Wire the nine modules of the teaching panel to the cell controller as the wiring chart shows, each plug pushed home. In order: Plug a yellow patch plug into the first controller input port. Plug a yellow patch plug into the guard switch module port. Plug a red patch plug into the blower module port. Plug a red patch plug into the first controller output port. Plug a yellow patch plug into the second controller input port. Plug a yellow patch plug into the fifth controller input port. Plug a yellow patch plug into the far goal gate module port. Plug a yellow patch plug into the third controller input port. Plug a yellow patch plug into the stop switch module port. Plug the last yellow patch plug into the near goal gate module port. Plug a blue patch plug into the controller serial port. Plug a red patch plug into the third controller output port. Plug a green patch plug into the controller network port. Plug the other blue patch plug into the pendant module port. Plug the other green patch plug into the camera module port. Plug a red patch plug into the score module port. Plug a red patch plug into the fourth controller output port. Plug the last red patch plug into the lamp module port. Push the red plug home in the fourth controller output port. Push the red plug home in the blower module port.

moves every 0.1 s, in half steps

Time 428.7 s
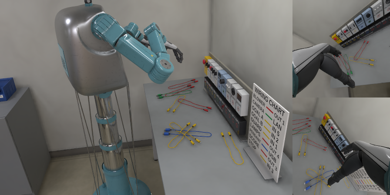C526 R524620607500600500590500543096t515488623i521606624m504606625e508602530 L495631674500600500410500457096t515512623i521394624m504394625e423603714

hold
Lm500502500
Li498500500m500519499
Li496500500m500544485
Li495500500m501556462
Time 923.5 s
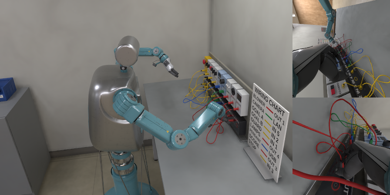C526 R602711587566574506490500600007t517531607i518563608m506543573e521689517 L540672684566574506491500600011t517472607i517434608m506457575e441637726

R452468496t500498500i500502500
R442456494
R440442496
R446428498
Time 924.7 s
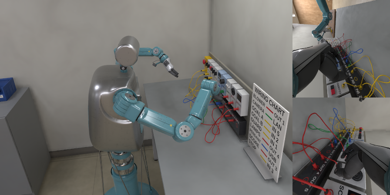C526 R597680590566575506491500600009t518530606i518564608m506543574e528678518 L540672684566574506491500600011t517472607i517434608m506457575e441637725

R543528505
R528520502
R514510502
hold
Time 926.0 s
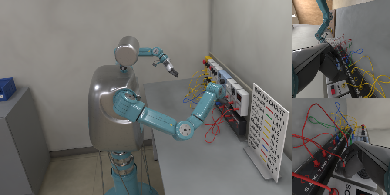C526 R603685590567574506491500600002t518534606i518560608m506543574e529678521 L540672684566574506491500600011t517472607i517434608m506457575e441637725

R500502500i501494500
Rt500501500i501494500
R501500501t500502500i500499499
Rt500503500
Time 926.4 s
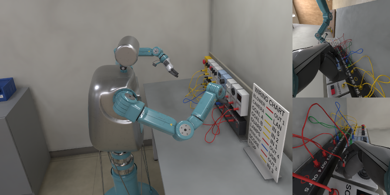C526 R603685591567574506491500600000t518536606i519555608m506543574e529678521 L540672684566574506491500600011t517472607i517434608m506457575e441637726

Rt500503500
R503498500t500501499i500496499
R507496501t500504497i501492497m500500497
R509494503t501504496i502491496
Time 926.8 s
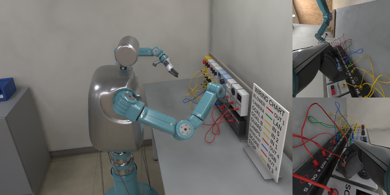C526 R603685591567574506491500600000t518537606i519553607m506543572e529678521 L540672684567574506491500600011t517472607i517434608m506457575e441637725

R510496501t501507496i502492496m500500497
R513496498t501509496i502491496m500500497
R513496498t500510495i501491495m500500497
R516496498t500511494i501490494m500500497
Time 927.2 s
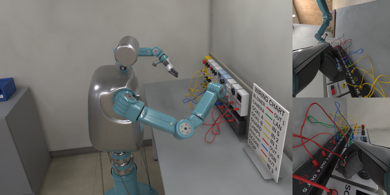C526 R604685591566575506491500600000t519538605i520551605m506543569e530677522 L540672684567574506491500600011t517472607i517434608m506457575e441637726

R518496498t500513493i502489493m500500497
Rt501514493i503488494m500500497
Ri502490495m500500497
Rm500500497
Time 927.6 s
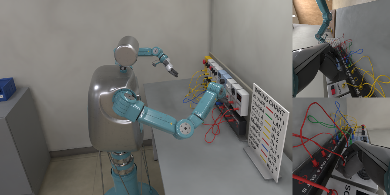C526 R604685592566574506490500600000t520539604i520549605m506543565e530677522 L540672684567574506491500600011t517472607i517434608m506457575e441637725

Ri502489494m500501498
hold
R511496497500500500500t499508496i501495497m500500502
R507498498t498497500i499507501m500500504
R503500500t498490502i498515503m500501508
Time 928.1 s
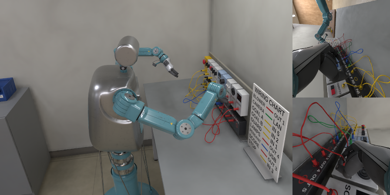C526 R604685591567574506490500600000t519539604i520552605m506544566e530677522 L540672684567574506491500600011t517472607i517434608m506457575e441637725

R497498500t498488503i498517503m500501507
R482490499t498489502i497515502m500500502
R463480498t499495501i499505501m500499504
R445462494t499499500i499500500m500499503
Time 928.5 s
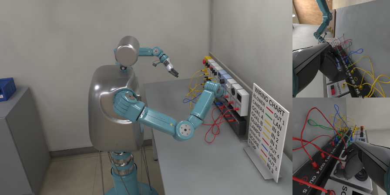C526 R599682591567574506490500600014t517527607i517568608m506543573e529678520 L540672684566574506491500600011t517472607i517434608m506457575e441637726

R432452488t500497500i500502500
R430456464t499492500i499508499
R432468438t499491501i499511500
R444482416t498492501
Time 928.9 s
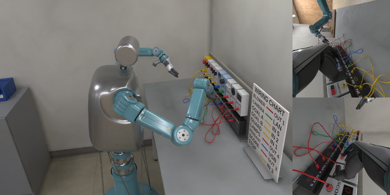C526 R584673582567574506490500600025t516520607i516576608m506543574e526679511 L540672684566574506491500600011t517472607i517434608m506457575e441637726

R455492405t499495500e461514425
R459498401
R461500399
R461500399
